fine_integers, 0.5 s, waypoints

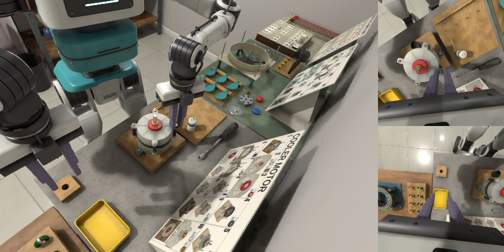R 521 -287 200, 0 0 -100, -13 99 0, 39. L 483 50 122, 0 0 -100, 17 98 0, 16. Base. Camera 815 -254 654, -43 48 -76, 62 77 13
52149,-28695,20025,-2048,31331,24,3948,48276,5040,12156,2730,31278,-57,1617,0,0,0

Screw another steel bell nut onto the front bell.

52144,-28703,20009,-2102,31353,37,3948,48249,4996,12186,-14841,27733,-60,1616,-13,8,3
